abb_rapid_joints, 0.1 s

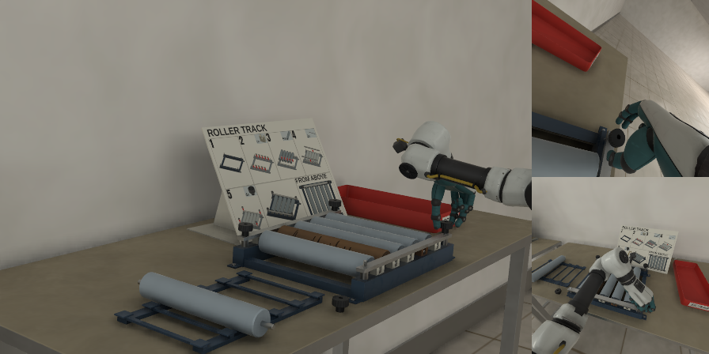R joints 29 34 64 -8 -103 97, 412 -606 94, 1 0 -100, -47 -88 -1, 47, tips 15 15 124, 24 78 125, 6 78 125, -10 40 66, -22 39 59. Torso joints 430. Base. Camera 101 1214 532, 38 -90 -19, -92 -40 5
MoveAbsJ [29.3,33.9,63.6,-7.5,-102.9,97.1], vmax, fine, tool0;
g_MoveTo 47.4;
Set_thumb [15.2,15.5,124.3];
Set_index [23.7,78.0,125.4];
Set_middle [5.9,77.7,125.4];
Set_ring [-9.9,40.0,66.0];
Set_little [-21.5,39.2,59.4];
Set_torso [429.7];
Set_base [0.0,0.0,0.0];

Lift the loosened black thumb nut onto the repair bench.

MoveAbsJ [39.3,31.3,48.8,-11.0,-106.8,109.3], vmax, fine, tool0;
g_MoveTo 47.5;
Set_thumb [14.8,15.2,124.0];
Set_index [23.8,78.5,125.4];
Set_ring [-9.9,39.9,65.6];
Set_little [-21.2,39.2,59.0];
Set_base [0.0,0.2,0.0];
